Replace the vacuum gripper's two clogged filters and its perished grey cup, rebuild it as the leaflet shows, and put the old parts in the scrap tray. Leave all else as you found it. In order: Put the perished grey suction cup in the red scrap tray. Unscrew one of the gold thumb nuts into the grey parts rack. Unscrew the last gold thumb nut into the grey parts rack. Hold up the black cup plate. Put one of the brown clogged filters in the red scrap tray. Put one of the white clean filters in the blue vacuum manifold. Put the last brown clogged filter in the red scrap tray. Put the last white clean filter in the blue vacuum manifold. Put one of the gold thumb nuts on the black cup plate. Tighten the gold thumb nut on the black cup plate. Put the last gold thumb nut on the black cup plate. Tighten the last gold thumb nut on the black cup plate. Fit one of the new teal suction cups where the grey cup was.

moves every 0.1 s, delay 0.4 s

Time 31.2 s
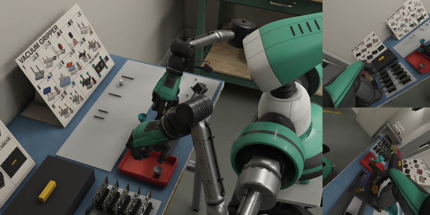C542 R510766544485599508456501410030t516524624i524570625m506569625r490540565l478539559e581737623 L500705437499600500593501464034t515477624i524429625m507429625r490460566l479461560e546728388

R501500501501487500500t501505499i499499500m500496499r500500499l500500499
R501500502500467500500t501510497i499496499m500494498r500500497l500500497
R501500502499452500500t501514496i499493498m500492497
R500500502499446500500t500513496m499491496r500500497l501500497
R499499502499444500500t499512496r500500497
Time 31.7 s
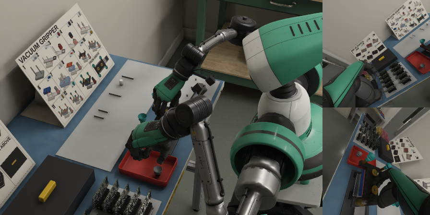C542 R510766543488599512428500430023t515528624i524566625m506566626r490540566l479539560e581735623 L499705436499600500593501464034t515477624i524429625m507429625r490460566l479461560e546728388

R498499502499443501500r500500497l501501498
R498499501499449501500t499508498i500497499m500495498r500500499l500500499e467501476
R499499500500471500500t499502500i500499500m500499500r500500501l500500501
R500499499501499500500t500499500i500501500m500501500r500500502
R501499499501528500500t499499500i500502500m500502500
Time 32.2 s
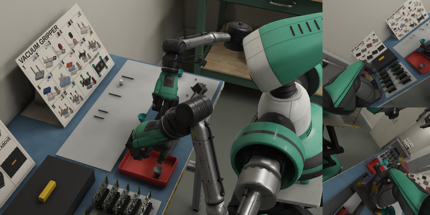C542 R510766544483599500504500400019t517531623i523565625m506565625r490540562l479539556e576740620 L500705437499600500593501464034t515477624i524429625m507429625r490460566l479461560e546728388

R501499499501549500500t499499500i500502500m500502500
R501500499501556500500t500499500i500502500m500502500
R501500498500557500500e526486517
R501500497500555500500
R500499497500551501500t498500501i500500501m501498500r499500504l500499504
